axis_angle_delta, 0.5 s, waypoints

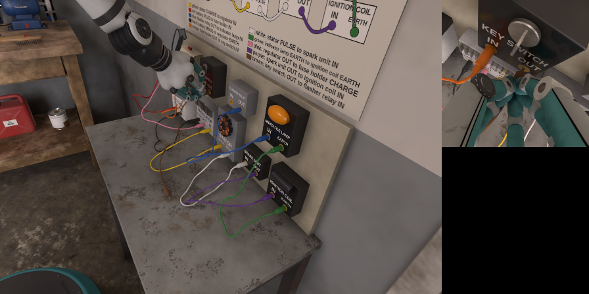R 696 -164 216, 72 -4 -69, -41 -83 -38, 6, tips 0 -9 147, 7 -1 146, 4 9 147, -8 11 147, -10 -4 146. Base. Camera 216 -711 553, 59 55 -59, 71 -70 5

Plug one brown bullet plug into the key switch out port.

position: -0.2 0.0 -0.5; rotation: -0.14 -0.94 -0.32 5.8; gripper: 1.9; thumb: 0.0 -0.8 0.0; index: 0.9 -0.4 0.0; middle: 0.6 0.5 -0.1; ring: -0.2 0.4 -0.1; little: -0.7 -0.1 0.0
base: 0.0 0.0 0.0
